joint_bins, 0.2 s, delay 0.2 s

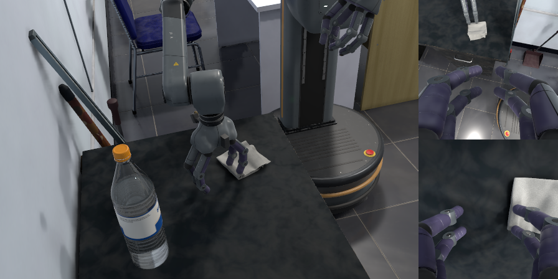R joints -49 119 23 67 -60 71 57, 634 -566 29, 0 0 -100, -40 92 0, 90, tips 22 -54 176, 22 54 176, -22 55 176, -22 -54 176. L joints 98 32 -80 110 -80 66 -88, 446 -173 239, 12 -57 -81, -98 -20 0, 23, tips 22 21 176, 22 -21 176, -22 -21 176, -22 21 176. Torso joints 429. Camera 1479 -692 817, -78 11 -62, 21 97 -10

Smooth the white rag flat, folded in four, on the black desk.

128 128 128 128 128 128 126 152 128 128 128 128 128 128 128 128 128 128 128 128 128 128 128 128 128 128 128 38 128 128 128 128 128 128 128 128 128 128 128 128 128
